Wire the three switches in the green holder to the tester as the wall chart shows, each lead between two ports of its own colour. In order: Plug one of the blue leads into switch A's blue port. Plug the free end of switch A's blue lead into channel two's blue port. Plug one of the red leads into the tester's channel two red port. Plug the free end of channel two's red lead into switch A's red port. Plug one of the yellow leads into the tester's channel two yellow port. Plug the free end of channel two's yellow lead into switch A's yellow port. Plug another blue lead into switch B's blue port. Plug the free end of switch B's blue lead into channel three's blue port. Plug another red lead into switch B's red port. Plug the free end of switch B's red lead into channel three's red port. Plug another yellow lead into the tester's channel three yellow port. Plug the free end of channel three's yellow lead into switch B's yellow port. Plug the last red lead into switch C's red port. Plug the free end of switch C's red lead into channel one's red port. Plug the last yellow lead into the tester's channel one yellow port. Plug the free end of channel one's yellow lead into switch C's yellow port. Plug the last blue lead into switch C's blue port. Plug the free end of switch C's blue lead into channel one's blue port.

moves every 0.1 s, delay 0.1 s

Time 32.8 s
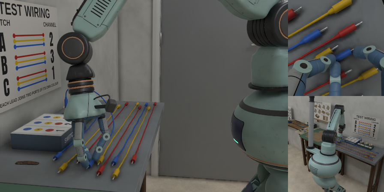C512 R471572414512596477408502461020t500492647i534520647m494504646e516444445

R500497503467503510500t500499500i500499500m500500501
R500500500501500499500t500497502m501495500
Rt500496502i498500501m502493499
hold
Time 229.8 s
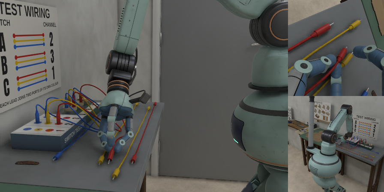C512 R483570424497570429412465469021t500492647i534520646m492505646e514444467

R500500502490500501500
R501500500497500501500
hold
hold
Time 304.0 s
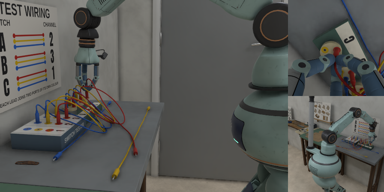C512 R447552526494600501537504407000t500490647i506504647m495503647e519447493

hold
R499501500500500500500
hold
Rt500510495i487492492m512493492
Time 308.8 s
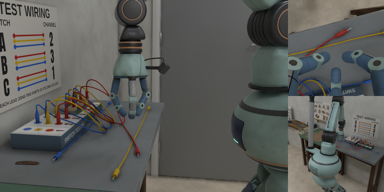C512 R494553435501600493421497439024t500480646i517510646m483510647e539418453

R502525495
R501512497
R500504499499500500500
hold
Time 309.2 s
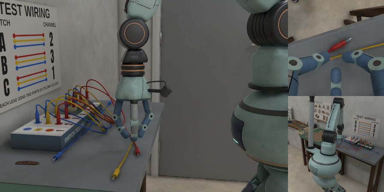C512 R495564432501600493419497442024t500480646i517510646m483510647e532425450

hold
Rt500503501i503502499m503498500
hold
Rt500504500
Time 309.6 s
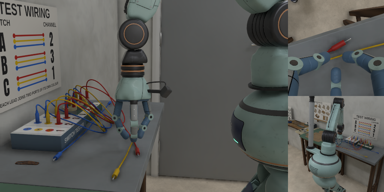C512 R495565432501600492418496442023t500482647i518510646m484509647e532425450

Rt500504499i504502500m503498500
Ri504502501m503498500
Rt500502500i505503501
Ri505503501
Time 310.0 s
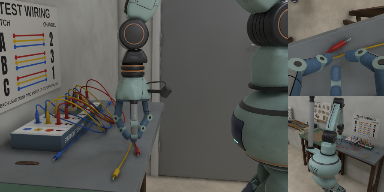C512 R495565432501600492418496442020t500486646i522513646m487507647e532425450

hold
Ri504502500
Ri504502500
Ri504502500
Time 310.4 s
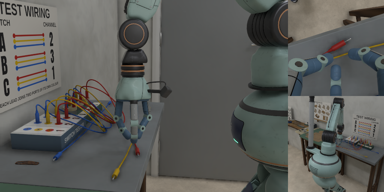C512 R495565432501600492418496442023t500487647i527516647m488507647e532425450

Ri504503500
R501500500i504503500
R505503502503499500500i504503500
R507507503505499500500
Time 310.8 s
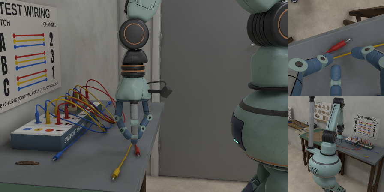C512 R495565432501600492419496442027t500487647i532519647m488507647e532425450

R505511501i502501500
R502513500
R501513500
R501510501
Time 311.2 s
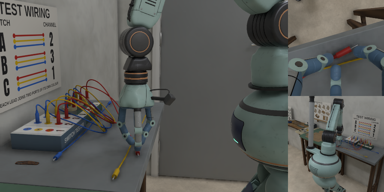C512 R497570433501600496419499441028t500486647i534520647m488507647e530427449

R501507501
hold
R501502500i500499500
hold
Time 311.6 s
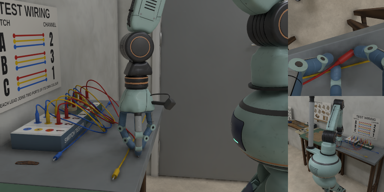C512 R497572433501600496419498441029t500486647i535520646m488507647e528429448

hold
hold
R500501501t500504500i499499500m503499500
hold
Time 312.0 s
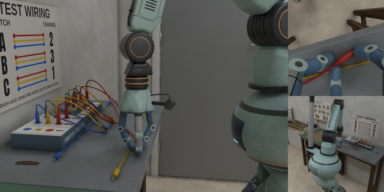C512 R497572433501600496419498441029t500487647i535520646m488507647e528429448

Rt500504500i498498501
Rt500503500i497498501m503498500
Rm503498500
hold
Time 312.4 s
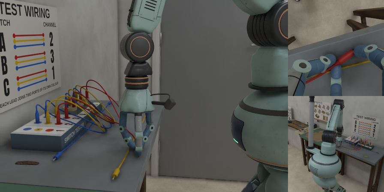C512 R497572433501600496419498441024t500491647i535520647m491505647e528429448

Rt500503499i498499500m504498499
Rt500504498m504497498
Rm505496497
Rt500504497m505496497
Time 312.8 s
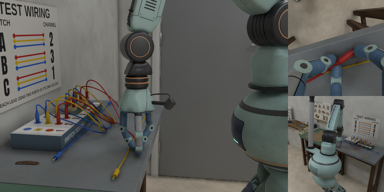C512 R497572433501600496419498441023t500492647i535520647m492505647e528429448

hold
Rm505496497
hold
R500501500500500500500t500499501m501499499
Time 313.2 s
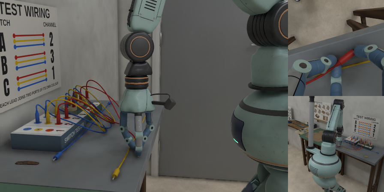C512 R497572433501600496419498441022t500493646i535520647m493505647e528429448

R501501501495500499500t500498502
R501500501489500499500t500498503
R500499502485500498500
R499498502482500498500t500501500
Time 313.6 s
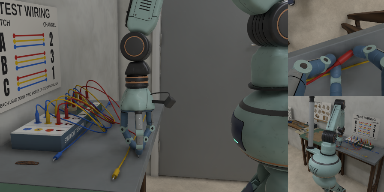C512 R498572433502599485419493442021t500491648i534520647m493504646e527429451

R500498501476500498500t500502498
R500500500505500501500t500503497
Rt500501498
hold
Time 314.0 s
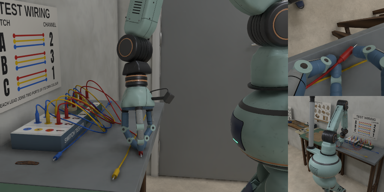C512 R498572434505597475419489443020t500492647i533519647m493504646e525430457

Rt500500501
R499500501t500501500
hold
R500500499498500500500
